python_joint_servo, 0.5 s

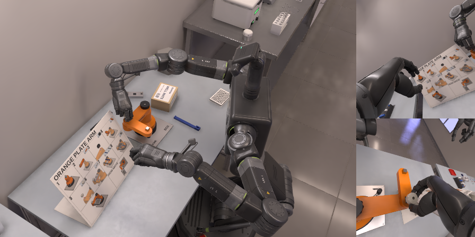R joints 100 1 -93 36 133 -92 -85, 540 29 224, -1 -1 -100, -54 84 0, 25, tips 14 22 124, 24 64 125, 7 60 125, -10 43 56, -22 42 50. L joints 70 109 -45 128 95 -36 17, 400 370 372, 51 -14 -85, -82 22 -53, 30, tips 15 -24 124, 24 -69 126, 6 -69 125, -10 -40 66, -22 -40 59. Torso joints 278. Base. Camera 222 1128 1423, 5 -69 -73, -99 -14 7
right.servo_j([1.744, 0.017, -1.619, 0.625, 2.324, -1.607, -1.489])
right.gripper.move(0.025)
right.move_thumb(0.014, 0.022, 0.124)
right.move_index(0.024, 0.064, 0.125)
right.move_middle(0.007, 0.060, 0.125)
right.move_ring(-0.010, 0.043, 0.056)
right.move_little(-0.022, 0.042, 0.050)
left.servo_j([1.221, 1.902, -0.779, 2.242, 1.653, -0.622, 0.289])
left.gripper.move(0.030)
left.move_thumb(0.015, -0.024, 0.124)
left.move_index(0.024, -0.069, 0.126)
left.move_middle(0.006, -0.069, 0.125)
left.move_ring(-0.010, -0.040, 0.066)
left.move_little(-0.022, -0.040, 0.059)
torso.move(0.278)
base.move(0.000, 0.000, 0.000)

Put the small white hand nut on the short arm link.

right.servo_j([1.728, 0.026, -1.618, 0.643, 2.315, -1.590, -1.490])
right.gripper.move(0.010)
right.move_thumb(0.017, 0.041, 0.120)
right.move_index(0.022, 0.052, 0.121)
right.move_middle(0.006, 0.054, 0.122)
right.move_ring(-0.010, 0.044, 0.055)
right.move_little(-0.022, 0.042, 0.051)
left.move_thumb(0.015, -0.024, 0.125)
